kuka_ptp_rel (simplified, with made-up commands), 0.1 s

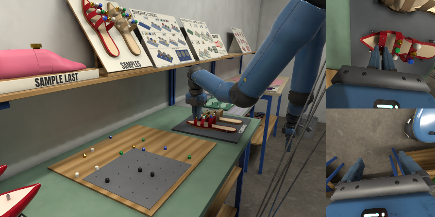R joints 86 0 70 0 -70 -86, 101 -539 646, 0 0 -100, 0 100 0, 94. L joints -34 28 75 8 -97 127, 512 -112 886, 0 -17 -99, -100 -4 1, 12. Torso joints 712. Base. Camera 82 894 1243, 51 -81 -28, -85 -53 0

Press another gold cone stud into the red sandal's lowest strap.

R: PTP_REL {A1 0.02, A2 0.06, A3 -0.12, A4 0.01, A5 0.04, A6 -0.03}
L: GRIP(0.0)
